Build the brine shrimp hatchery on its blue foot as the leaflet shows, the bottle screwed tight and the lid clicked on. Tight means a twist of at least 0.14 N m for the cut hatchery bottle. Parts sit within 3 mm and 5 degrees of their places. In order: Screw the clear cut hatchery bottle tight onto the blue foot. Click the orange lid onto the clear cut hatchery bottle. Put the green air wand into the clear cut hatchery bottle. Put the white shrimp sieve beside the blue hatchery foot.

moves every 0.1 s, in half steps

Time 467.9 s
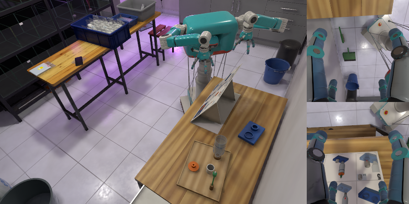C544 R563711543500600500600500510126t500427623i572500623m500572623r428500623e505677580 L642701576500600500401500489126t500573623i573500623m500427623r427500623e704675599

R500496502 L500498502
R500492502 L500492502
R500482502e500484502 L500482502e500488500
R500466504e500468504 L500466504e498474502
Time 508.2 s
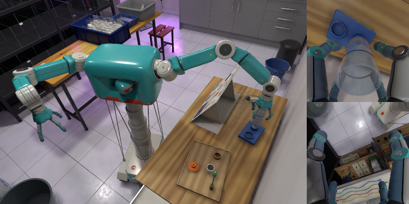C544 R357679399500600500596500471126t500427623i572500623m500572623r428500623e318644457 L629726441500600500448500586075t500544623i545500623m500455623r456500623e575637473

L499496502500502500500t500488500i488500500m500512500r512500500
L499496502500504500500t500488500i488500500m500512500r512500500
L502496501500506500500t500490500i489500500m500511500r511500500
L500496500500528500500t500495499i491500498m500509498r510500498
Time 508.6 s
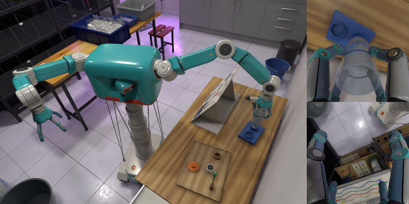C544 R357679399500600500596500471126t500427623i572500623m500572623r428500623e318644457 L629726441500600500453500588054t500534623i533500624m500466624r465500624e575637473

L500498500500566500500t500486495i479500493m500522492r523500492
L500498500500594500500t500477489i468500484m500534483r534500483e502508513
L500496500500602500500t500477490i469500485m500532484
L500496500498604499500m500532484
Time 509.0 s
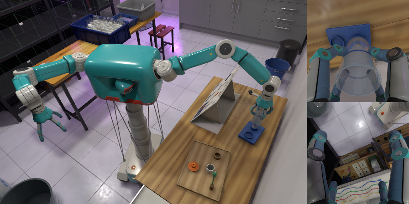C544 R357679399500600500596500471126t500427623i572500623m500572623r428500623e318644457 L629727442500600500519500598052t500532622i532500622m500467623r467500623e575638475

L500496500498604499500r533500484
L498494499500604500500e504510514
L500494497500604500500
L501494498500604500500
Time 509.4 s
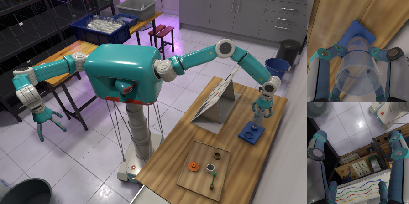C544 R357679399500600500596500471126t500427623i572500623m500572623r428500623e318644457 L629727442500600500583500556052t500532622i532500622m500467623r467500623e576640478

L498494499500604500500e502510513
L498494499499604502500
L500494500499604502500
L500494500498604499500e503510515
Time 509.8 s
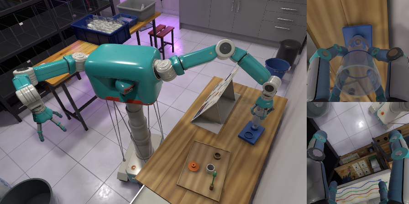C544 R357679399500600500596500471126t500427623i572500623m500572623r428500623e318644457 L629727441500600500598500482052t500532622i532500622m500467623r467500623e576642480

L498494499498604499500
L497494500500604500500
L499494502500604500500e502514513
L497494500500580500500
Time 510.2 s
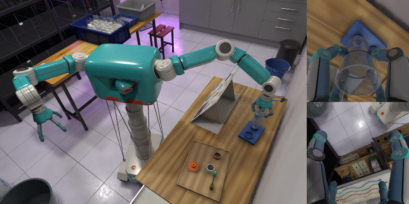C544 R357679399500600500596501471126t500427623i572500623m500572623r428500623e318644457 L629727441500600500559500419052t500532622i532500622m500467623r467500623e577645483

L497494500499540502500
hold
hold
L497494500500498500500
hold
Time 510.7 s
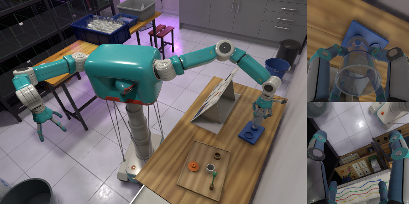C544 R357679399500600500596500471126t500427623i572500623m500572623r428500623e318644457 L629727441500600500550500414052t500532622i532500622m500467623r467500623e577645483

hold
Lt500488496i483500494m500518494r518500494
Lt500501500i499500500m500501500r501500500
L499494502500496500500t500501500i501500500m500499500r499500500
L500496500500494500500t500502500i502500500m500498500r497500500
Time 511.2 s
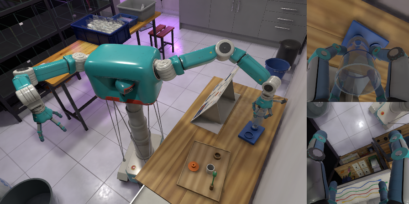C544 R357679399500600500596500471126t500427623i572500623m500572623r428500623e318644457 L629727441500600500551500414056t500535623i534500623m500465623r465500623e577645483

L498496499499484502500t500503500i503500500m500497500r497500500
L497496500499468502500t500508500i508500500m500492500r492500500
L499496502500434500500t500509500i511500500m500489500r491500500
L502496501500402500500m500492500r493500500e499490492
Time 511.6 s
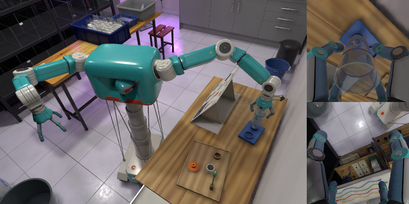C544 R357679399500600500596500471126t500427623i572500623m500572623r428500623e318644457 L629727441500600500579500438072t500542623i543500623m500457623r458500623e577644482

L502496501500388500500i504500500m500496500
L500498500500386500500
L499498502502386501500e498490487
L499498502502386501500
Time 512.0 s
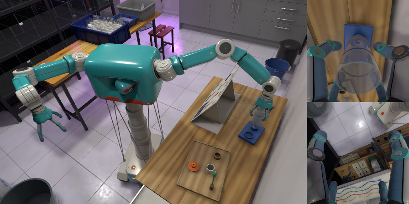C544 R357679399500600500596500471126t500427623i572500623m500572623r428500623e318644457 L629727441500600500598500519076t500544623i545500623m500455623r456500623e576642480

L500498503500386500500
L502498501500386500500e498494490
L500496500500386500500
L500496500500386500500
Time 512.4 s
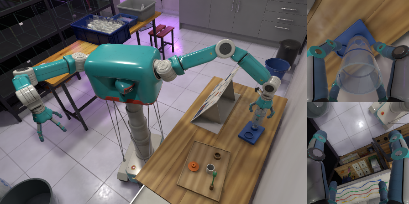C544 R357679399500600500596500471126t500427623i572500623m500572623r428500623e318644457 L629727441500600500550500587076t500544623i545500623m500455623r456500623e576640477

L500498503500384500500
L499498502500384500500
L500498500500386500500e498494490
L500498503499394502500
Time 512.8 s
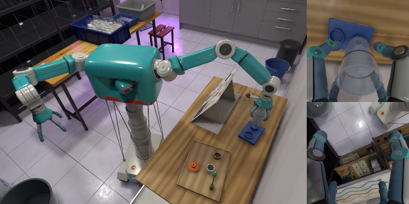C544 R357679399500600500596500471126t500427623i572500623m500572623r428500623e318644457 L629727441500600500468500595076t500544623i545500623m500455623r456500623e575638474

L500496503499432502500
hold
L500496500
hold
hold
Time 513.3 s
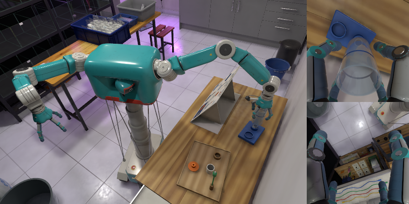C544 R357679399500600500596500471126t500427623i572500623m500572623r428500623e318644457 L629727441500600500449500586076t500544623i545500623m500455623r456500623e575637473

hold
L500498503
L500500503
hold
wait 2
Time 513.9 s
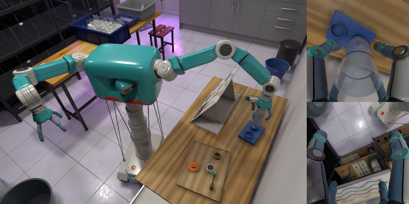C544 R357679399500600500596500471126t500427623i572500623m500572623r428500623e318644457 L629727441500600500450500586076t500544623i545500623m500455623r456500623e575637473

Lt500492501i492500500m500508500r508500500
L500498500500502500500t500488501i488500500m500512500r512500500
L500498500500504500500t500488500i488500500m500512500r512500500
L502496501500512500500t500495500i488500500m500511500r511500500
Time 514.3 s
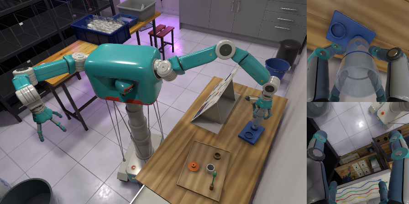C544 R357679399500600500596500471126t500427623i572500623m500572623r428500623e318644457 L629727441500600500452500588055t500534623i535500623m500465623r464500624e575637473

L502496501500552500500i495500500m500505500r499500500
L500496500500594500500t500498499i499500499m500502499r502500499
L500498500500614500500t500488496i486500495m500515495r516500495
L500498500500618500500t500479492i473500489m500528489r530500488
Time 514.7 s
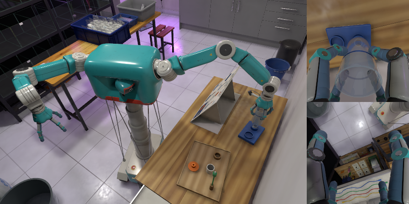C544 R357679399500600500596500471126t500427623i572500623m500572623r428500623e318644457 L629727441500600500518500598053t500533623i532500623m500467623r465500623e575638474

L500496500498620499500t500473488i465500483m500536482r538500482
L500494500498620499500
L500494500500618500500m500534483e504512517
L500494500500618500500
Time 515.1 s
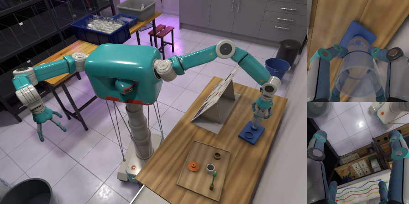C544 R357679399500600500596500471126t500427623i572500623m500572623r428500623e318644457 L629728442500600500588500548051t500532622i531500622m500468623r466500623e576640476

L498494499500618500500
L498494499500618500500
L498494499500618500500e503514518
L500494500497618500500
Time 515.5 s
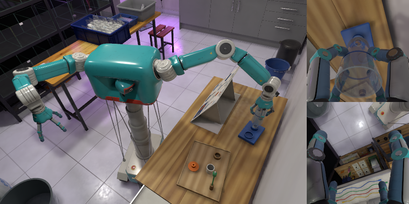C544 R357679399500600500596500471126t500427623i572500623m500572623r428500623e318644457 L629728441500600501593500462051t500532622i531500622m500468623r466500623e576642479

L500496500499618502500
L497494500500610500500
L497494500500570500500
hold
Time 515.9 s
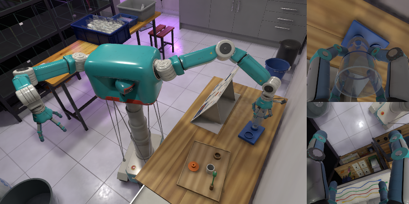C544 R357679399500600500596500471126t500427623i572500623m500572623r428500623e318644457 L629728441500600500552500414051t500532622i531500622m500468623r467500623e577644481

hold
L497494500
Lt500480493i474501489m500527489r528501489
L497496500t500493499i490500498m500510498r510500498
Lt500501500i501500500m500499500r499500500
Lt500502500i502500500m500498500r498500500
L497498500500494500500t500503500i502500500m500497500r497500500
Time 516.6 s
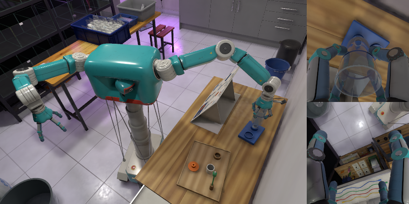C544 R357679399500600500596500471126t500427623i572500623m500572623r428500623e318644457 L629728442500600500551500414056t500535623i534500623m500465623r465500623e577644481

L497498500500484500500t500503500i503500500m500496500r496500500
L500496500500468500500t500510500i510500500m500490500r491500500e500502503
L500496500500434500500t500508500i511500500m500491500
L500496503500402500500
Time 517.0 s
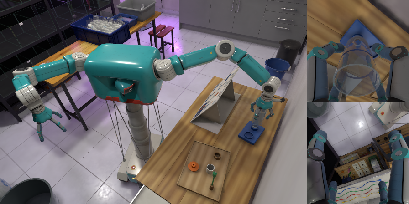C544 R357679399500600500596500471126t500427623i572500623m500572623r428500623e318643457 L629728441500600500573500432071t500543623i542500623m500458623r458500623e577644481

L500496503500388500500i503500500
L500496500500386500500t500501500m500499500e498492490
L500496500500384500500
L502496501500384500500
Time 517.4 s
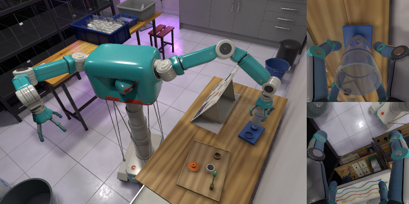C544 R357679399500600500596500471126t500427623i572500623m500572623r428500623e318644457 L629727441500600500599500510076t500544623i545500623m500455623r456500623e576641478

L500496503500386500500
L500498500500386500500
L499498502500384500500e498494490
L500498500500384500500
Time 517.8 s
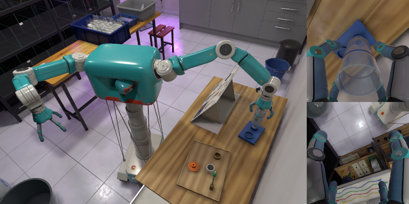C544 R357679399500600500596500471126t500427623i572500623m500572623r428500623e318644457 L629727441500600500557500582076t500545623i545500623m500455623r456500623e576639475

L500496503500386500500
L500496500500384500500
L500498500500384500500e498496493
L500498503500394500500
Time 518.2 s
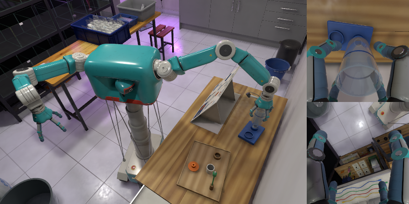C544 R357679399500600500596500471126t500427623i572500623m500572623r428500623e318644457 L629727441500600500474500597076t500545623i545500623m500455623r456500623e575637472

L500498503500432500500
L499498502500476500500
hold
L502496501
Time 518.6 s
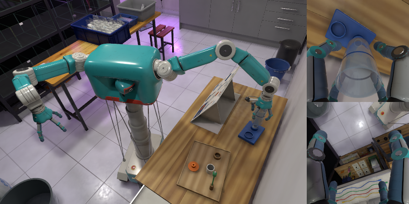C544 R357679399500600500596500471126t500427623i572500623m500572623r428500623e318644457 L629728441500600500447500585076t500545623i545500623m500455623r456500623e575637472

hold
Lt500496500i496500500m500504500r504500500
Lt500488500i488500500m500512500r512500500
L500496500500502500500t500488500i488500500m500512500r512500500
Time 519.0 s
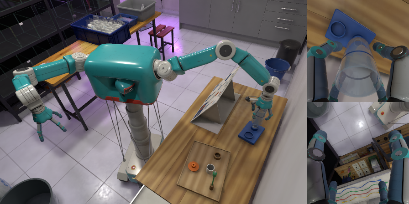C544 R357679399500600500596500471126t500427623i572500623m500572623r428500623e318644457 L629727441500600500447500585068t500541623i542500623m500459623r459500623e575637472

L500496500500504500500t500488500i488500500m500512500r512500500
L499496502500512500500t500497499i495500499m500505499r505500499
L499498502499546502500t500489496i484500495m500517494r518500494
L500498500499584502500t500480492i473500488m500530487r530500487
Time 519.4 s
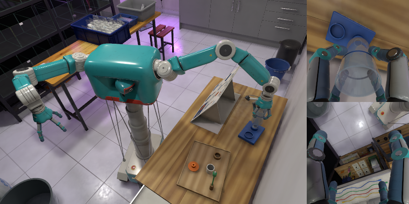C544 R357679399500600500596500471126t500427623i572500623m500572623r428500623e318644457 L629727441500600500461500592054t500533623i533500623m500466623r465500623e575637472

L500496500500600500500t500476490i468500485m500535483r535500483
L500496500498602499500e503506515
L500496500498604499500m500533484
L500494500500604500500
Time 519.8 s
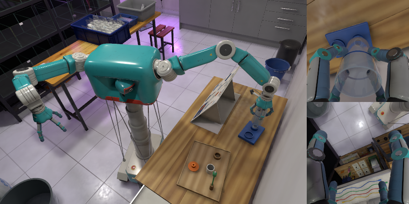C544 R357679399500600500596500471126t500427623i572500623m500572623r428500623e318644457 L629728442500600500536500593052t500532622i532500622m500467623r466500623e575638474

L498494499500604500500e502506513
L498494499500604500500
L498494499498604499500
L500494500498604499500e504510517
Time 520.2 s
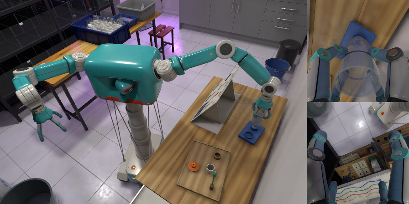C544 R357679399500600500596500471126t500427623i572500623m500572623r428500623e318644457 L629728442500600500591500541052t500532622i532500622m500467623r467500623e576640476

L498494499499604502500
L498494499499604502500
L498494499500604500500e502512513
L498494499500596500500
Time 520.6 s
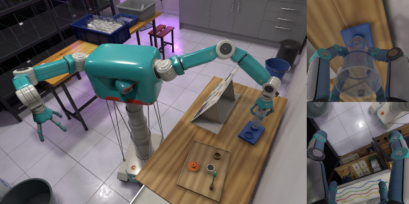C544 R357679399500600500596500471126t500427623i572500623m500572623r428500623e318644457 L629728441500600500594500465052t500532622i532500622m500467623r467500623e577642479

L497494500499560502500
hold
hold
L497494500500500500500
hold
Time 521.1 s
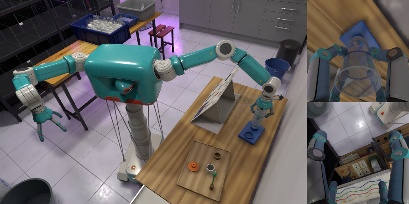C544 R357679399500600500596500471126t500427623i572500623m500572623r428500623e318644457 L629728441500600500581500441052t500532622i532500622m500467623r467500623e577643480

Lt500482493i476500490m499526489r527500489
L497496500t500494499i491500498m500509498r510500498
Lt500501500i501500500m500499500r499500500
L497496500499496502500t500502500i502500500m500498500r498500500
L498498499499494502500t500503500i502500500m500497500r497500500
L498496499500484500500t500503500i503500500m500496500r496500500
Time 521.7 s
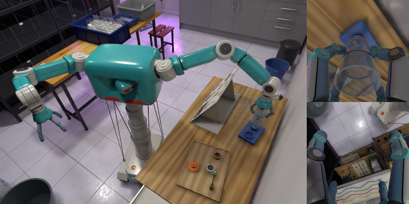C544 R357679399500600500596500471126t500427623i572500623m500572623r428500623e318644457 L629728441500600500583500444058t500536623i536500623m500464623r464500623e577643480

L500496500500470500500t500510500i510500500m500491500r491500500
L500496503500448500500t500508500i511500500
L500496503500428500500t500506500e500496497
L500496503500420500500i503500500m500497500
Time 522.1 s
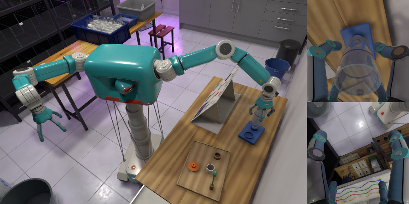C544 R357679399500600500596500471126t500427623i572500623m500572623r428500623e318644457 L629728441500600500599500484074t500544623i546500623m500457623r456500623e576642479

L502496501500424500500
L500496500500452500500
L500496500500482500500
hold
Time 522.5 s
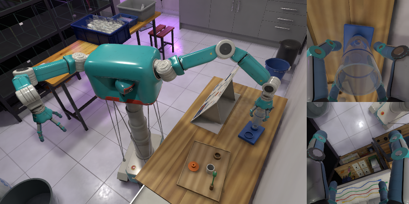C544 R357679399500600500596500471126t500427623i572500623m500572623r428500623e318644457 L629728441500600500599500513075t500544623i545500623m500456623r456500623e576641478

hold
L502496501500502500500t500492500i491500500m500508500r508500500
L500496500500504500500t500488500i488500500m500512500r512500500
L500498500500504500500t500488500i488500500m500512500r512500500
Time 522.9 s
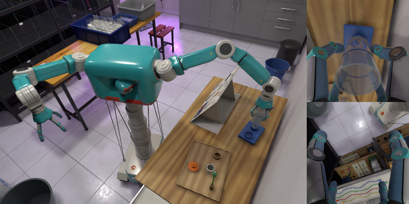C544 R357679399500600500596500471126t500427623i572500623m500572623r428500623e318644457 L629728441500600500599500512060t500536623i538500623m500463623r463500623e576641478

L500498503500506500500t500490500i489500500m500511500r511500500
L499498502500512500500t500495498i492500498m500508498r508500498
L499498502500520500500t500485494i478500492m500522492r521500492
L500500500500542500500t500476489i467500484m500533484r532500484
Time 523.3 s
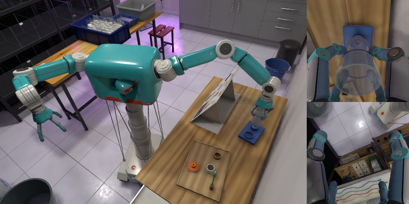C544 R357679399500600500596500471126t500427623i572500623m500572623r428500623e318644457 L629728441500600500600500499054t500534622i534500623m500467623r467500623e576641478

L500500500500560500500r532500484
L500500500500558500500r531500486e502510510
L500500500500546500500t500477491
L500500500500532500500
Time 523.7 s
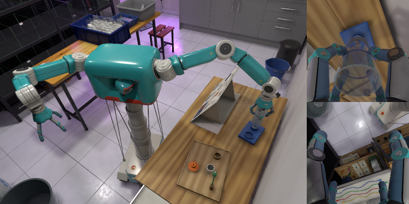C544 R357679399500600500596500471126t500427623i572500623m500572623r428500623e318644457 L629728441500600500592500461052t500533622i534500622m500467622r468500622e577643479

L500500500500522500500
L500500500500516500500
L500500500500510500500
hold
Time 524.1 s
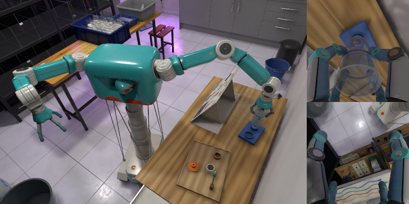C544 R357679399500600500596500471126t500427623i572500623m500572623r428500623e318644457 L629728441500600500588500453052t500533622i534500622m500467622r468500622e577643479

hold
L500498500t500483494i475500491m500525490r524500491
Lt500494499i491500498m500509498r509500498
Lt500501500i501500500m500499500r499500500
L500494500t500502500i502500500m500498500r498500500
L500472500t500503500i503500500m500497500r497500500
L502446501t500504500i503500500m500497500r496500500
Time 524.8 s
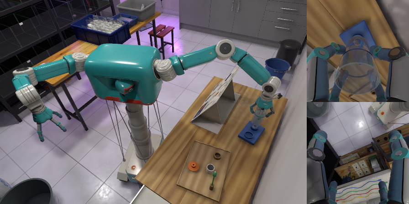C544 R357679399500600500596500471126t500427623i572500623m500572623r428500623e318644457 L629726441500600500588500452058t500536622i537500623m500464623r465500623e576642480

L499428502500502500500t500505500i505500500m500494500r494500500
L491426498
L470442485499506502500r496500500
L450462473499508502500t500501501e492486525
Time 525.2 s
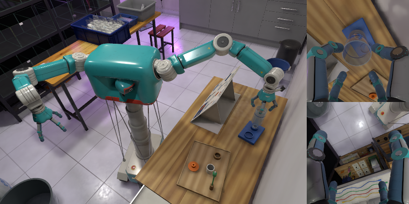C544 R357679399500600500596500471126t500427623i572500623m500572623r428500623e318644457 L626712440500600500587500450068t500541622i541500623m500459623r460500622e574637485

L428482462500512500500t500501501r498500501
L413498454500516500500
L410512452502516501500
L410518452502518501500
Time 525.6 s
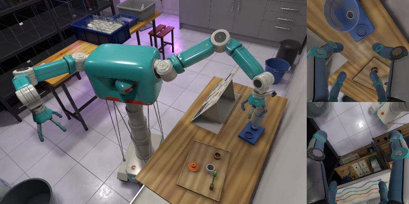C544 R357679399500600500596500471126t500427623i572500623m500572623r428500623e318644457 L609712430500600500581500442070t500542623i542500623m500459623r458500623e573634488

L410522452499520502500
L411524453499522502500e506506481
L411526453500522500500
L413528451500522500500
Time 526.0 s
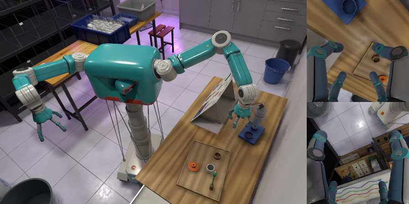C544 R357679399500600500596500471126t500427623i572500623m500572623r428500623e318644457 L590717419500600500571500429070t500542623i542500623m500459623r458500623e574634483

L413530454499524502500
L413530454499524502500
L413530454500524500500
L416532454500522500500
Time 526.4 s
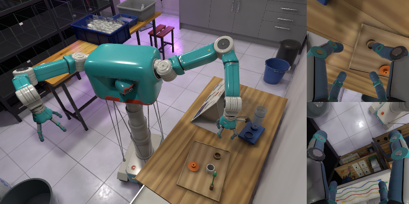C544 R357679399500600500596500471126t500427623i572500623m500572623r428500623e318644457 L571725408500600500557500418070t500542623i542500623m500459623r458500623e575637472

L416534454499522502500
L414536456500522500500
L414536456500520500500
L414538456500520500500
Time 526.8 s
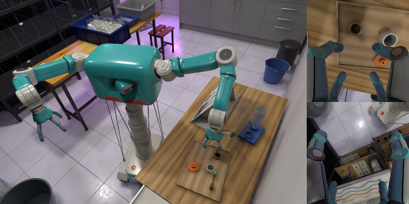C544 R357679399500600500596500471126t500427623i572500623m500572623r428500623e318644457 L552733398500600500543500410070t500542623i542500623m500459623r458500623e574642456

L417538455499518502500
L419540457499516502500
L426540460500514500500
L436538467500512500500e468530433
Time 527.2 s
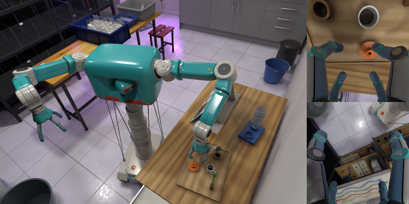C544 R357679399500600500596500471126t500427623i572500623m500572623r428500623e318644457 L535742388500600500531500405070t500542623i542500623m500459623r458500623e569650438

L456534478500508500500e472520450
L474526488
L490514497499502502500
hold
